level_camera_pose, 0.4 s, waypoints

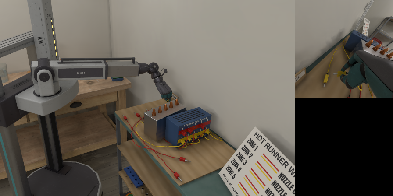R 149 934 1680, 18 98 10, 53 -1 -85, 0, tips 9 39 121, 17 59 122, 7 32 70, -8 28 64, -17 31 57. Base. Camera 1884, 1 48 88, 100 -1 0
R537733670518598510553499415000t500500500i500500500m500500500r500500500l500500500 B500500500

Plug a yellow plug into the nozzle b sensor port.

R532733666520598505527499404001t514537477i508460475r500500499l501499501
